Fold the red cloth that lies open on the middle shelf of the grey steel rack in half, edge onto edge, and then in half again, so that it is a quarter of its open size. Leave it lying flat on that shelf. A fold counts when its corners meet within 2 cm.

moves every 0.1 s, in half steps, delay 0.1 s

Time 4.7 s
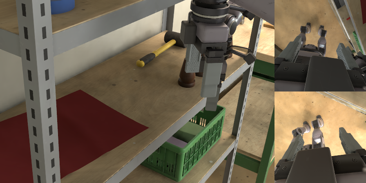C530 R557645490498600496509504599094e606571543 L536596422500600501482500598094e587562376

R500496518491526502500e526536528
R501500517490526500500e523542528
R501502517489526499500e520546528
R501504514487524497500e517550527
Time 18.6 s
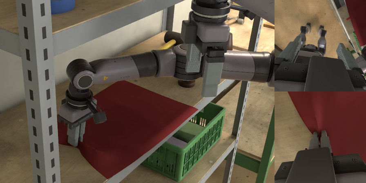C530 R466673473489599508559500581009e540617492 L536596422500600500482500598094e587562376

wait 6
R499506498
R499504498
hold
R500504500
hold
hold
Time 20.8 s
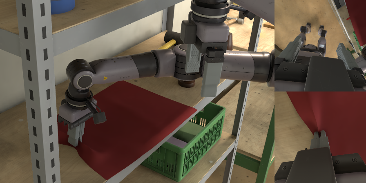C530 R466673473489599508560500580004e540617493 L536596423500600500482500598094e587562376

hold
hold
hold
hold
R505492509495500504500
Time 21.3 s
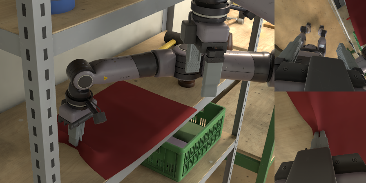C530 R466673473489599508560500580003e540617493 L536596422500600500482500598094e587562376

R512478518488500510500
R521466532479500515500
R529460538475500517500
R534460545474500519500
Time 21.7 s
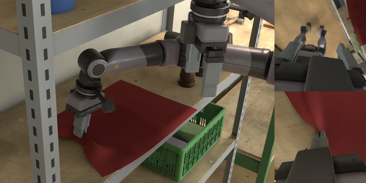C530 R469669477482598500559511580003e543616509 L536596423500600501482500598094e587562376

R538464549471500518500
R539468554473500517500
R539472554475500517500
R541474554475500517500
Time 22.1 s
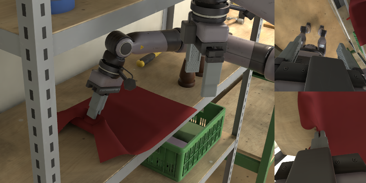C530 R478660489467592479555537574003e557617533 L536596423500600501482500598094e587562376

R543476556477498516500
R541482557479498515500
R542488558480500514500
R542496558485500510500
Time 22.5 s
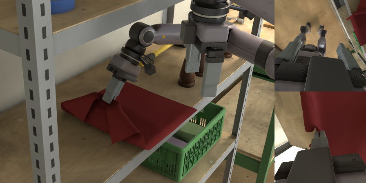C530 R488655502455582464549556567003e575619549 L536596423500600501482500598094e587562376

R544504560489500506500
R544516560493500504500
R545522559495498504500
R544526557
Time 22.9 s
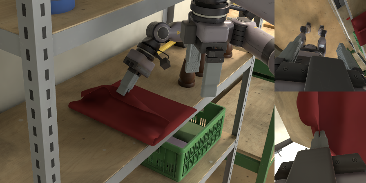C530 R498657515451576458546564562003e592618557 L536596423500600501482500598094e587562376

R542528558499500498500
R542530558
R542530558
R542528558
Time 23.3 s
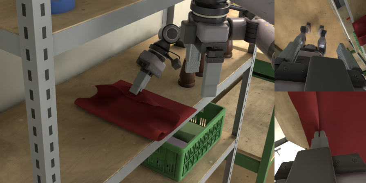C530 R506662526451576457546564562003e604616559 L536596422500600501482500598094e587562376

R543526556
R534524545e533498502
R524518532e521504501
R511508517
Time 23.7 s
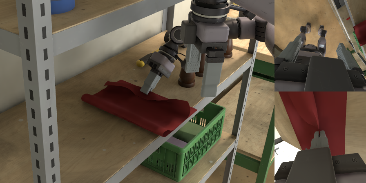C530 R516668539451576457546564562003e613614560 L536596422500600501482500598094e587562376

hold
hold
hold
hold
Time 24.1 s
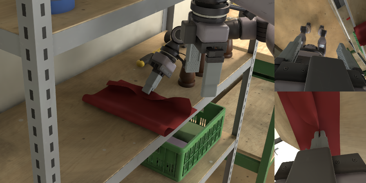C530 R517669540451576457546564562003e614614560 L536596422500600500482500598094e587562376

hold
R497500497
R496500495500500500526
hold
R499500498
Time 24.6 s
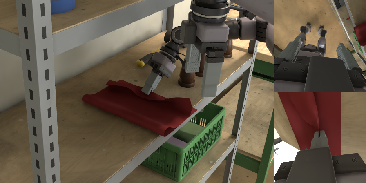C530 R516669540452576457546564562003e614614560 L536596423500600500482500598094e587562376

hold
hold
hold
R501498502
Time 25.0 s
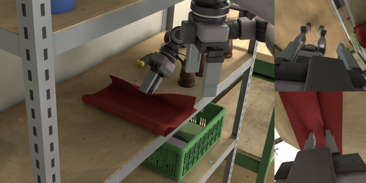C530 R516669539451576457546564562028e614614560 L536596422500600500482500598094e587562376

R508482506
R513464513500502500500
R511452517499510496500
R503450516500518490505
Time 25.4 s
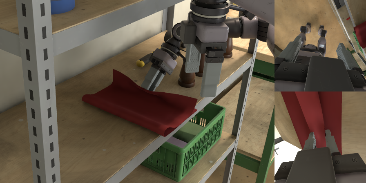C530 R518665541451576458546564562029e616614560 L536596423500600500482500598094e587562376

R492466512501526486500
R482484507500530484508
R477494503499532483500
R476498502499532483503
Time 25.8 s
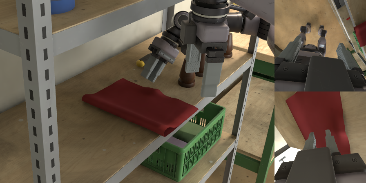C530 R516657543452581466563559551036e615612560 L536596422500600500482500598094e587562376

R474500500500532484500
R474500500500532484503
R476502499499532483500
R476502499499532483503
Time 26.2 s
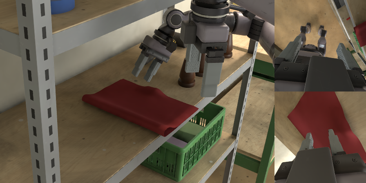C530 R511657544456587477580550533042e607614560 L536596422500600500482500598094e587562376

R476502499499532483500
R476502499500530484503
R475502497500530484500
R476502499500532482500
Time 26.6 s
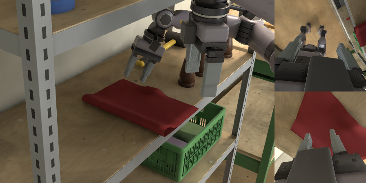C530 R505657543463592486592538512048e597617558 L536596423500600500482500598094e587562376

R477502498502532483500
R477502498500532484505
R477502498499532483500e450502479
R477502498499530483503
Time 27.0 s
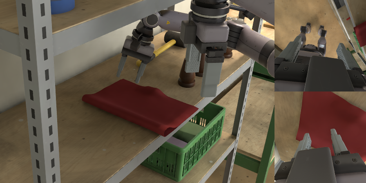C530 R500658543473596494596526488053e585620554 L536596422500600500482500598094e587562376

R475500497500530484500
R475502497500532484503
R475502497500532484500
R476504499500530484503
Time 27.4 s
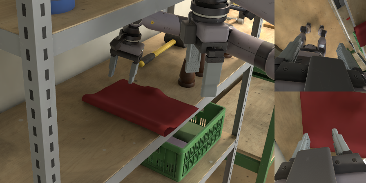C530 R495658543485599498593513465059e573620548 L536596423500600500482500598094e587562376

R472506500499530483500
R467508504500530484500
R465514511501520489500
R470518517502508496500
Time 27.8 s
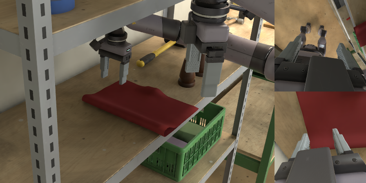C530 R489659543498600500583502444062e560618537 L536596423500600500482500598094e587562376

R482512512
R494504505500500500500
R498500501
hold
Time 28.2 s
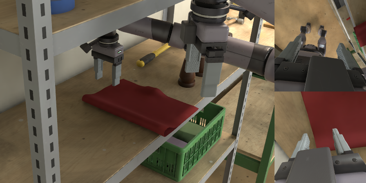C530 R484662545500600500580500441062e554617529 L536596423500600500482500598094e587562376

hold
R501504502
R501524504
R502544509
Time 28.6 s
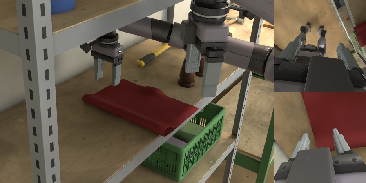C530 R484662545500600500581500441062e554617530 L536596422500600500482500598094e587562376

R502552512
R503548510497502500500
R502536506
R500526503500500500500
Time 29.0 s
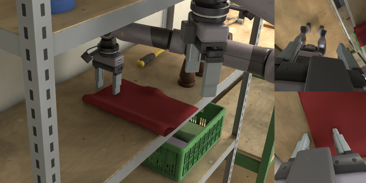C530 R485672547501600499580499440062e555621530 L536596423500600500482500598094e587562376

R498526501
R500522503
R500518503
R498516504
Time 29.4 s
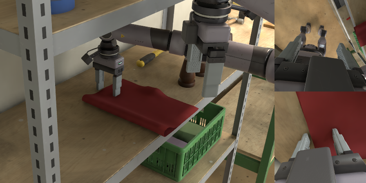C530 R485673547501600499580498440061e554621529 L536596422500600501482499598094e587562376

hold
hold
R500514503
hold
